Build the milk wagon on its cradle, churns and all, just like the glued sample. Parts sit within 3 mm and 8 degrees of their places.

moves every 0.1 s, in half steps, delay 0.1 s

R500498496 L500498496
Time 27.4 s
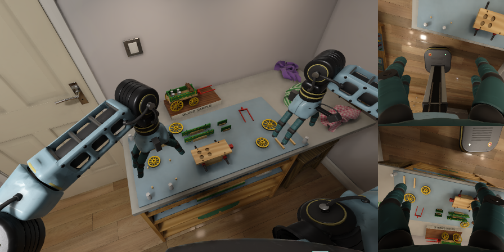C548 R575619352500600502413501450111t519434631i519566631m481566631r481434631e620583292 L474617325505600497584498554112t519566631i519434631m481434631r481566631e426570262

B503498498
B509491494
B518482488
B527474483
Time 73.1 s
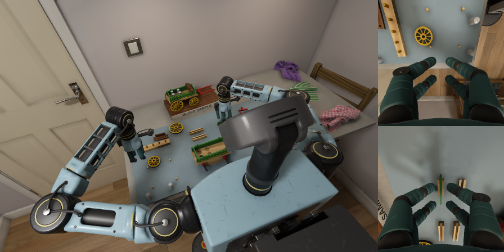C548 R532689435497600501530502405018t519483631i519517631m481517631r481483631e596633393 L433663355497600496532497405015t519515631i519484631m481484631r481516631e408619289

R501524498
R501516498499500502500
hold
hold
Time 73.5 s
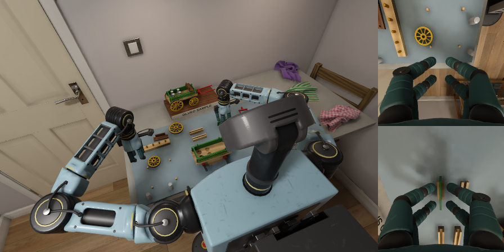C548 R532694435497600500530501405018t519483631i519517631m481517631r481483631e595635393 L433663355497600496532497405015t519515631i519484631m481484631r481516631e408619289

hold
R500500500t500505500i500495500m500495500r500505500
R498500499
Rt500505500m500495500r500505500
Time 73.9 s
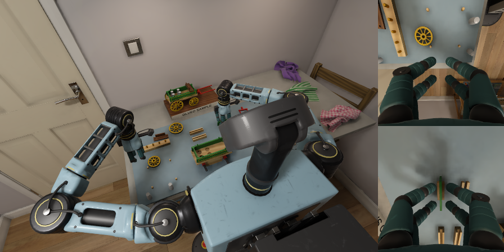C548 R532694435497600500530501405011t519487631i519514631m481514631r481486631e595635393 L433663355497600496532497405015t519515631i519484631m481484631r481516631e408619289

Rt500505500i500495500m500495500r500505500
Rt500505500i500495500m500495500r500505500
Rt500505500i500495500m500495500r500505500
Rt500505500i500495500m500495500r500505500
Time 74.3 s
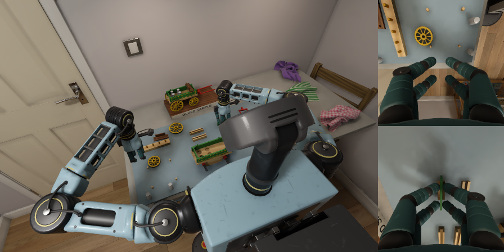C548 R532694435497600500530501405002t519492631i519510631m481509631r481491631e595635393 L433663355497600496532497405015t519515631i519484631m481484631r481516631e408619289

R503498499t500507496i500490495m500489495r500511495
R502492501t500519488i500472482m500471481r500528481
R502484501t500528479i500459465m500459464r500540465
R501476498t500530477i500458461m500457460r500542460
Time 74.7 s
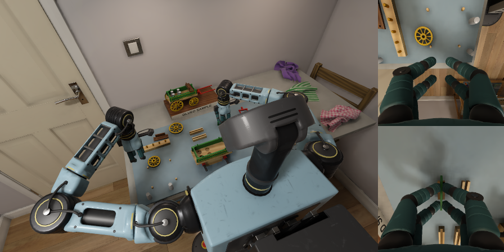C548 R532693435497600500530501405000t519494630i519508630m481507631r481494631e595634393 L433663355497600496532497405015t519515631i519484631m481484631r481516631e408619289

R501474498t500529479i500458462r500541462
R501480498m500458461
hold
hold
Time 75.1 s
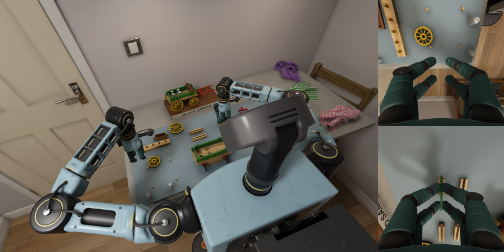C548 R532690435497600500530501405000t519495630i519507630m481507631r481494630e595633393 L433663355497600496532497405015t519515631i519484631m481484631r481516631e408619289

hold
R503480499500496500500
R503460497500490500500
R503438484500470500500
R500428468497448501500
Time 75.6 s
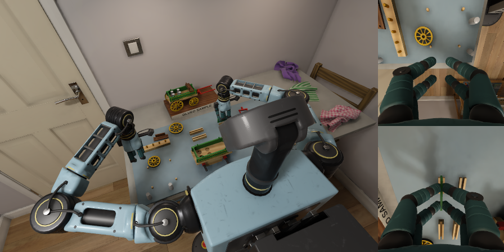C548 R532687435497600500532501405000t519495630i519507630m481507631r481494630e595632393 L433663355497600496532497405015t519515631i519484631m481484631r481516631e408619289

R501426443497428503500
R499432423495416502500
R498446408495410502500
R498458400496408501500
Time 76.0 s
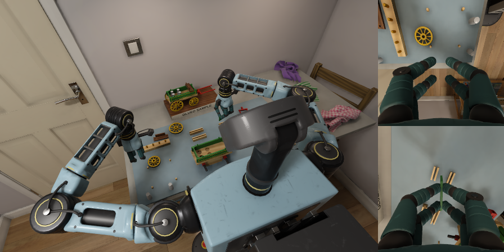C548 R532673426496600498569501428000t519495630i519507630m481507631r481494630e601627392 L433663355497600496532497405015t519515631i519484631m481484631r481516631e408619289

R498466396494406500500
R499468394494406500500e514486496
R497470393492406499500
R497472393494410500500
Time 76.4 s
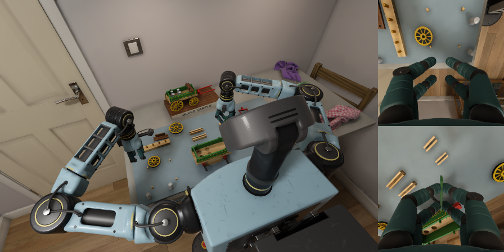C548 R532667408498600494597500476000t519495630i519507630m481507631r481494630e604625391 L433663355497600496532497405015t519515631i519484631m481484631r481516631e408618289

R495480392494416498500
R496488395494428498500
R498500413494450498500
R499508434496472499500
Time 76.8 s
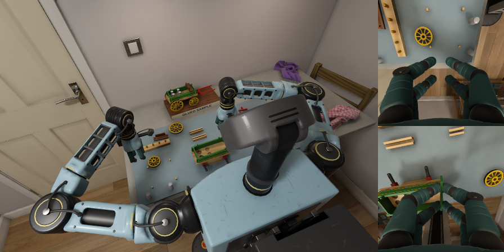C548 R531664391503600492597499523000t519495630i519507630m481507631r481494630e603624392 L433663355497600496532497405015t519515631i519484631m481484631r481516631e408618289

R500518462t500528481m500458460
R500522481
hold
R501508496
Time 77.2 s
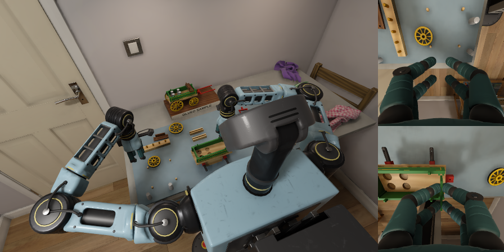C548 R531667385504600491595499531000t519495630i519507630m481507631r481494630e603625392 L433663355497600496532497405015t519515631i519484631m481484631r481516631e408618289

hold
hold
hold
R504500499498500499500
R506502502
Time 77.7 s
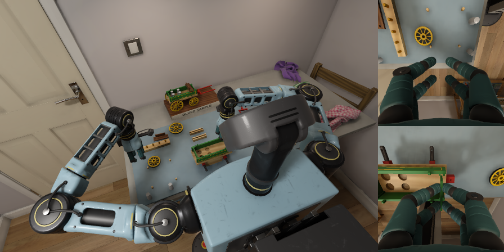C548 R531668385504599491595499531000t519495630i519507630m481507631r481494630e603626392 L433663355497600496532497405015t519515631i519484631m481484631r481516631e408618289

R506504502498498499500
hold
R501504498
R498502495
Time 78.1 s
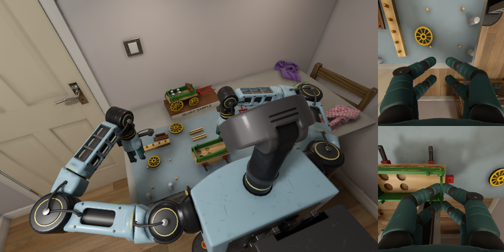C548 R531668385505599490595499532000t519495630i519507630m481507631r481494630e603626392 L433663355497600496532497405015t519515631i519484631m481484631r481516631e408618289

hold
R499502497
hold
hold
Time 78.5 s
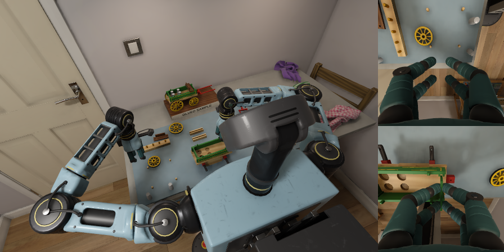C548 R531669385505599490595499532000t519495630i519507630m481507631r481494630e602626392 L433663355497600496532497405015t519515631i519484631m481484631r481516631e408618289

hold
R502498501500498500500
R503500503500496500500
R503502503
R504504501
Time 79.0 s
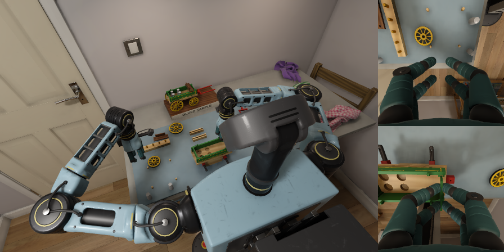C548 R531669385505599490594499533000t519495630i519507630m481507631r481494630e603626392 L433663355497600496532497405015t519515631i519484631m481484631r481516631e408618289

R503504499500502500500
R501504498500506500500
Rt500527482i500458461m500458459
hold
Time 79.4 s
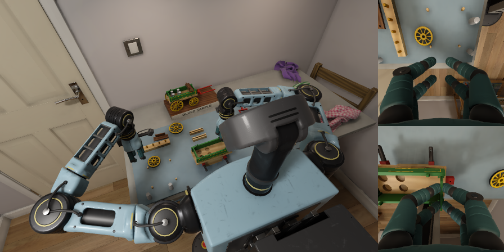C548 R531669385505599489595499532000t519495630i519507630m481507631r481494630e603627392 L433663355497600496532497405015t519515631i519484631m481484631r481516631e408618289

hold
R502498501501500503500
R502496501
R502498501
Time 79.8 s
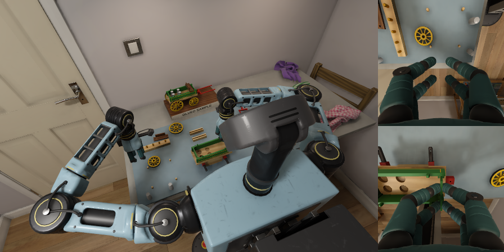C548 R531669386504599489595499531000t519494630i519507630m481507631r481494630e603627392 L433663355497600496532497405015t519515631i519484631m481484631r481516631e408618289

R501500498
R501502496502502501500
R501502496502506501500
R501502498500506500500
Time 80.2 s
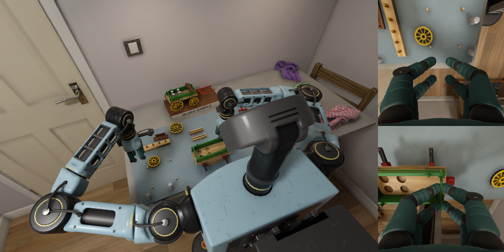C548 R531669385504599490595499531000t519494630i519507630m481507631r481494630e603627392 L433663355497600496532497405015t519515631i519484631m481484631r481516631e408618289

hold
hold
hold
R501508496508500503500
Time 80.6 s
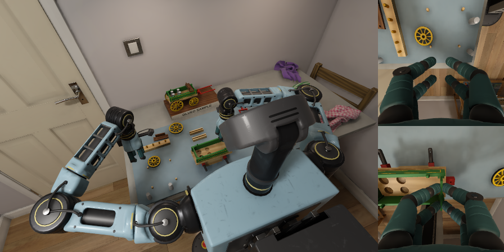C548 R531670385504599490596499529000t519494630i519507630m481507631r481494630e603627392 L433663355496600496532497405015t519515631i519484631m481484631r481516631e408618289

R503518492514498503500
R503526491513498505500
R503530492508498503500
R503526497
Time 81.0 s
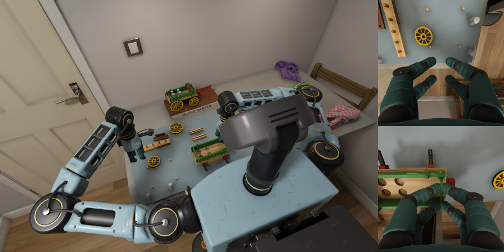C548 R531673385502600496596499529000t519494630i519507630m481507631r481494630e604628391 L433663355497600496532497405015t519515631i519484631m481484631r481516631e408618289

R501520498
R500512500
hold
hold
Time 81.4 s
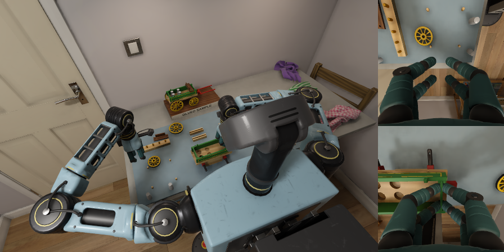C548 R531676385502600496595499530000t519494630i519507630m481507631r481494630e604629391 L433663355497600496532497405015t519515631i519484631m481484631r481516631e408618289

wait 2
Rt500514492i500474484m500474483r500525484
Rt501500500i500501500m500499500r500499500
Rt500498500i500502500m500502500r500498500
Rt500496500i500504500m500504500r500496500
Rt500496500i500503500r500496500
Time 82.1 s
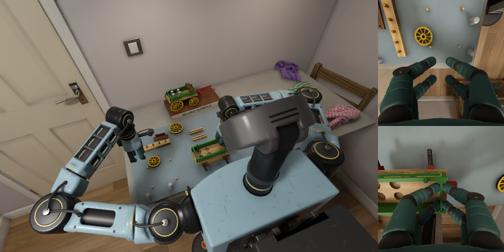C548 R531676385502600496595499530002t519492630i519510631m481510631r481491631e604629391 L433663355497600496532497405015t519515631i519484631m481484631r481516631e408618289

Rm500502500
Rm500502500
Rt500498500i500501500m500502500r500498500
R503498499t500498501i500501500m500502500
R503496499i500501500
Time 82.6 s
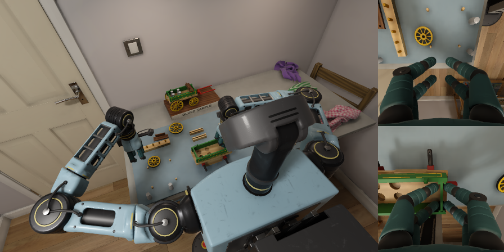C548 R530677385502600496595499530009t519487630i519513631m481513631r481487631e604629391 L433663355497600496532497405015t519515631i519484631m481484631r481516631e408618289

R503490499i500501500r500499500
R501478498t500499500
R501466498
R501458498
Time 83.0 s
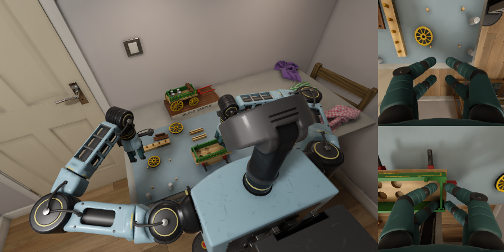C548 R530673385502600497595499530011t519486631i519514631m481514631r481486631e604628391 L433663355497600496532497405015t519515631i519484631m481484631r481516631e408618289

R501464498
R501478498
hold
R503498499
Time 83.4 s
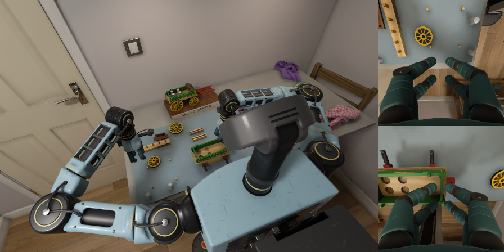C548 R530669385502600497595499530012t519486631i519514631m481514631r481486631e603626392 L433663355497600496532497405015t519515631i519484631m481484631r481516631e408618289

hold
hold
R524500504t500488500i500512500m500512500r500488500
R547500510500502500500t500476500i500524500m500524500r500476500
R574498517504510501500t500469500i500532500m500532500r500468500e574496475
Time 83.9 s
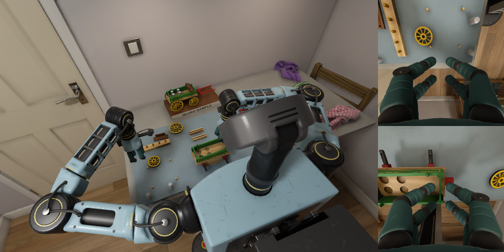C548 R533669385502600497596499530033t519474631i519524631m481524632r481476631e607626391 L433663355497600496532497405015t519515631i519484631m481484631r481516631e408618289

R586496521506524502500e586492466
R576496518514548503500
R557498511518572502500
R540500507523586500500
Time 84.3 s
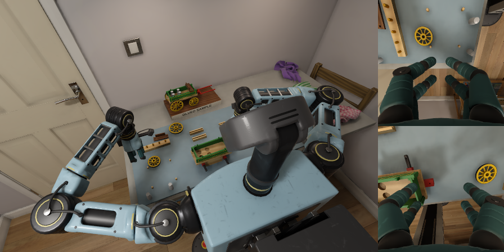C548 R545669388500600502599500511078t519453631i519547631m481546632r481453631e618625386 L433663355496600496532497405015t519515631i519484631m481484631r481516631e408619289

R530500506525592496500
R526498505526594492500
R524498504525594489500e475486512
R524498504524594485500e468462514
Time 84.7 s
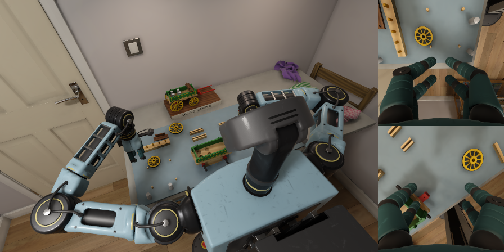C548 R551669389509598516587500451079t519452631i519548631m481548631r481452631e620624385 L433663355496600496532497405015t519515631i519484631m481484631r481516631e408619289

R524498504521594482500e460438512
R524498504518594479500e455420508
R525498507516594478500e449414501
R526498509513594475500e448420499
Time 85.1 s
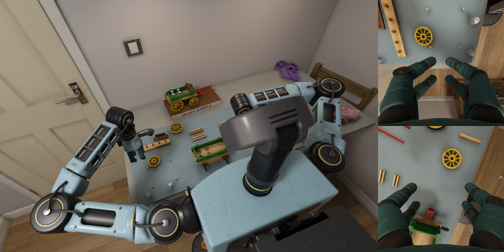C548 R554669390530594516547500412079t519452631i519548631m481548631r481452631e613612387 L433663355496600496532497405015t519515631i519484631m481484631r481516631e408619289

R526500509511594474500e451442500
R526500509507594475500e454458499
R526500509503594473500e463478502
R526500511498594474500e475496506
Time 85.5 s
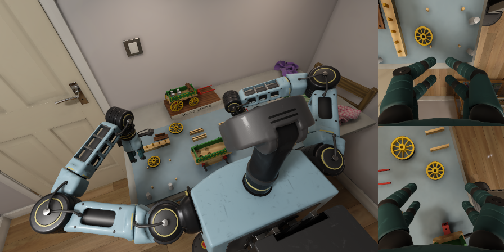C548 R558669391549587497491501400079t519452631i519548631m481548631r481452631e605603386 L433663355496600496532497405015t519515631i519484631m481484631r481516631e408619289

R528500512494592475500e484512509
R528504510489592475500
R530504510487592476500
R530506510484592480500
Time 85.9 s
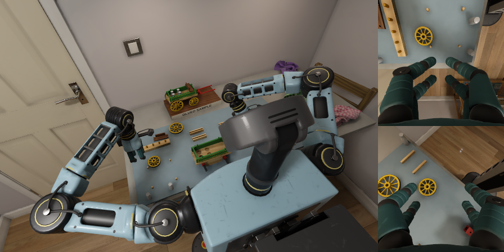C548 R562670394550578463439502421079t519452631i519548631m481548631r481452631e604606388 L433663355496600496532497405015t519515631i519484631m481484631r481516631e408619289

R532506511481592481500
R533510509478592484500
R533510507477592488500
R533512509475594492500
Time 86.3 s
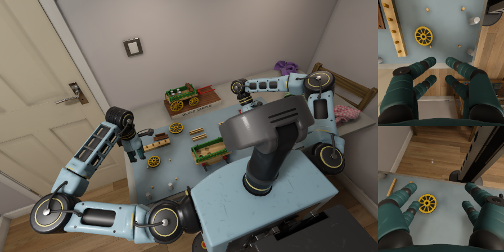C548 R567671397527567431406502466079t519452631i519548631m481548631r481452631e610612387 L433663355497600496532497405015t519515631i519484631m481484631r481516631e408619289

R533512507474594495500
R533514507473594499500
R534516505473592504500
R532518505474592508500
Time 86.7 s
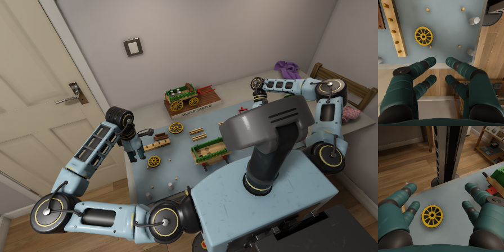C548 R572674399483555418402503522079t519452631i519548631m481548631r481452631e623618382 L433663355497600496532497405015t519515631i519484631m481484631r481516631e408619289

R531520502475592511500e592548434
R529530502479584512500e585550430
R528542503483570511500e568544437
R522556503491546508500e531534464
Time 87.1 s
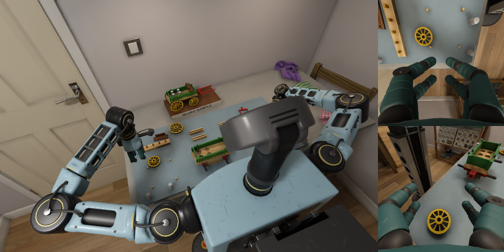C548 R578679400441542431425503566079t519452631i519548631m481548631r481452631e638626371 L433663355496600496532497405015t519515631i519484631m481484631r481516631e408619289

R515564501e504528493
R507558498
R503546499
R501526496
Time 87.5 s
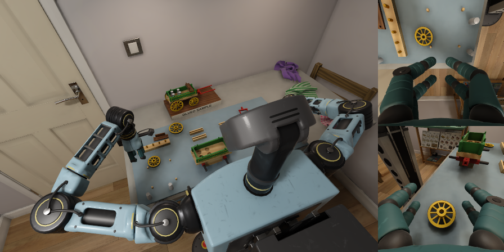C548 R580688401434539436432504573079t519452631i519548631m481548631r481452631e639630370 L433663355496600496532497405015t519515631i519484631m481484631r481516631e408618289

R501512496
hold
hold
hold
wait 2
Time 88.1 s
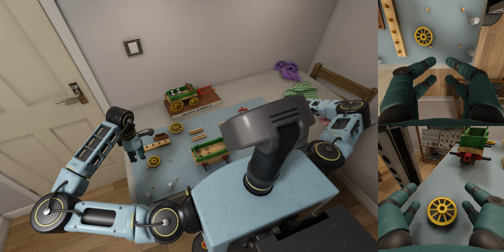C548 R580691400434540436432503573079t519452631i519548631m481548631r481452631e638631371 L433663355496600496532497405015t519515631i519484631m481484631r481516631e408618289

R499498497
R497498497
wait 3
R501514498
R500528500
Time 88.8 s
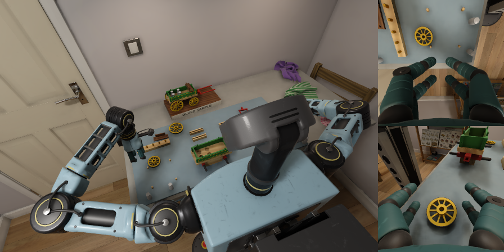C548 R580690400434540437432503573079t519452631i519548631m481548631r481452631e638631371 L433663355496600496532497405015t519515631i519484631m481484631r481516631e408618289

R500534500
R500528500
R499518497
hold
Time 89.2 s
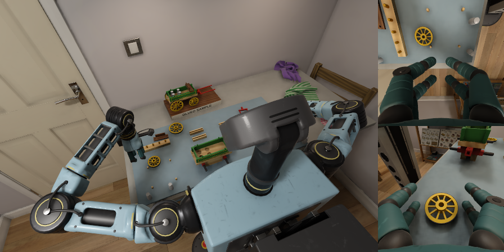C548 R580696401434539436432503573079t519452631i519548631m481548631r481452631e636633373 L433663355496600496532497405015t519515631i519484631m481484631r481516631e408618289

hold
hold
R503498499t500506500i500494500m500495500r500506500
R503496499t500503500i500495500r500505500
Rt500515499i500476498m500476498r500524498
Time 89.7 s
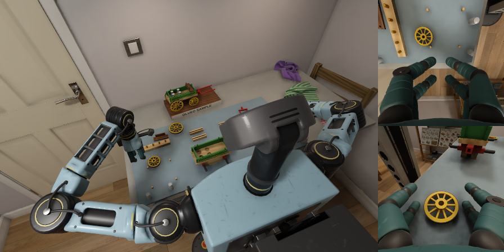C548 R580697401434540436432503573074t519455631i519545631m481546631r481455631e636633373 L433663355496600496532497405015t519515631i519484631m481484631r481516631e408618289

R501498498t500505500i500495500m500496500r500505500
Rt500504500i500498500m500500499r500499500
Rm500499500r500501500
Rm500497500
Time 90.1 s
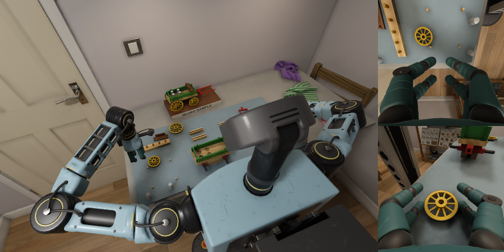C548 R580696401434540437432503573058t519462631i519536631m481540631r481460631e636633373 L433663355496600496532497405015t519515631i519484631m481484631r481516631e408618289

R499498497r500503500
R499490497m500496500r500503500
R499480497
R501468498r500504500
